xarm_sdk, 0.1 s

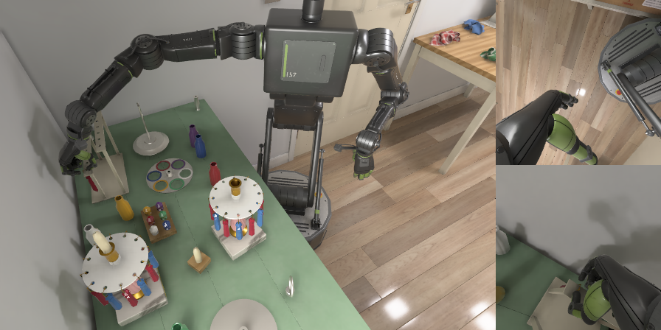R 438 -703 893, -10 15 -98, 49 -85 -18, 11, tips 18 29 106, 17 66 108, 6 43 74, -10 40 66, -22 39 59. L 84 267 698, -78 7 -62, -62 -20 76, 96, tips 15 12 123, 21 -106 124, 4 -106 125, -13 -107 122, -28 -104 102. Base. Camera 1026 -65 1630, -68 -10 -73, -13 99 -1
right.set_servo_cartesian([437.6, -703.4, 892.8, -169.8, 0.5, 30.2])
right.set_gripper_position(96)
right.move_thumb(17.9, 28.6, 106.2)
right.move_index(17.4, 65.6, 107.6)
right.move_middle(5.9, 43.2, 73.8)
right.move_ring(-10.1, 39.9, 66.0)
right.move_little(-21.7, 38.7, 59.3)
left.set_servo_cartesian([84.1, 267.3, 698.4, 129.5, 11.2, -85.9])
left.set_gripper_position(850)
left.move_thumb(15.1, 12.0, 123.1)
left.move_index(21.1, -105.7, 124.2)
left.move_middle(4.0, -106.2, 125.3)
left.move_ring(-12.5, -106.9, 121.5)
left.move_little(-28.1, -104.4, 102.2)
base.move(0.0, 0.0, 0.0)

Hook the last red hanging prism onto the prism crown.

right.set_servo_cartesian([436.7, -704.0, 891.5, -169.8, 0.5, 30.2])
right.set_gripper_position(32)
right.move_thumb(17.9, 33.1, 106.2)
right.move_index(18.4, 60.7, 107.6)
right.move_middle(5.8, 43.5, 73.3)
right.move_ring(-10.2, 40.3, 65.2)
right.move_little(-21.4, 38.6, 59.3)
left.set_servo_cartesian([84.1, 267.0, 698.5, 129.4, 11.2, -85.9])
